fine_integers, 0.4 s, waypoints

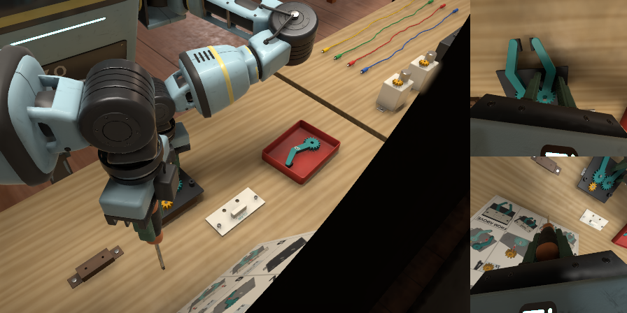R 550 -38 249, 0 0 -100, -71 71 0, 29. L 319 90 44, 0 0 -100, 20 98 0, 31. Base. Camera 838 -115 688, -53 42 -74, 60 80 2
55046,-3781,24896,-12048,29003,-46,2879,31941,9026,4408,3082,31250,52,3115,0,0,0

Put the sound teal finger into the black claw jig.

55020,-3779,24936,-12048,29003,-46,0,31959,9121,5153,3068,31223,52,3122,-4,-2,0
